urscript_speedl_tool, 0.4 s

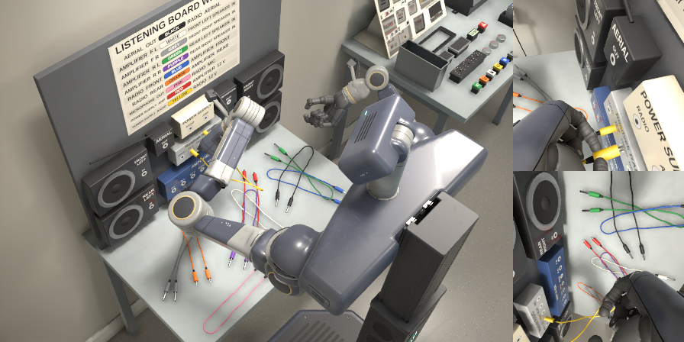R 164 1241 1196, -97 0 -24, 0 100 0, 13, tips 17 27 106, 18 66 108, 6 44 74, -10 40 66, -21 39 60. L -112 1267 1116, -14 70 70, 64 -48 60, 1, tips 18 -34 107, 19 -56 109, 6 -45 62, -10 -43 56, -22 -42 51. Base. Camera 1571, 2 79 62, 100 -2 0

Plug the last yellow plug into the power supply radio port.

speedl(in_tool([-0.001, -0.001, 0.000, 0.00, 0.00, 0.00]), a=5) # right
rq_move(222) # right
set_thumb([0.000, 0.000, 0.000]) # right
set_index([0.000, 0.000, 0.000]) # right
set_middle([0.000, 0.000, 0.000]) # right
set_ring([0.000, 0.000, 0.000]) # right
set_little([0.000, 0.000, 0.000]) # right
speedl(in_tool([0.031, -0.026, -0.045, -0.34, 0.00, -0.30]), a=5) # left
rq_move(255) # left
set_thumb([0.000, -0.004, -0.002]) # left
set_index([0.000, 0.004, -0.002]) # left
set_middle([0.000, 0.000, 0.000]) # left
set_ring([0.000, 0.000, 0.000]) # left
set_little([0.000, 0.000, 0.000]) # left
set_base([0.000, 0.000, 0.000])
